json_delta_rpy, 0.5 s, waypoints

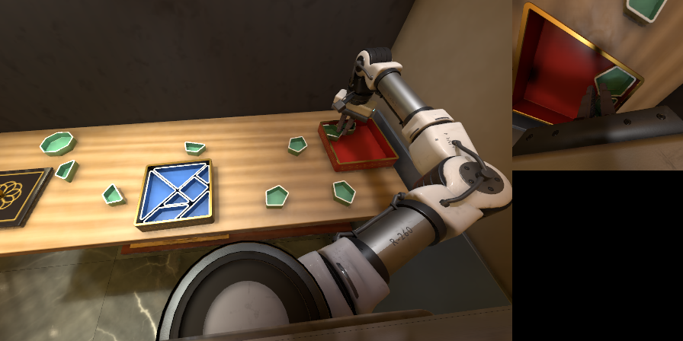R 736 -351 58, 0 0 -100, 70 72 0, 10. Base. Head -6 54. Camera 243 -8 548, 59 -6 -81, -10 -99 0

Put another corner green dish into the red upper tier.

{"arm": {"position": {"x": -47.6, "y": 142.3, "z": 0.4}, "rotation": {"roll": -0.2, "pitch": 0.0, "yaw": -10.0}, "grip": 0.14}}
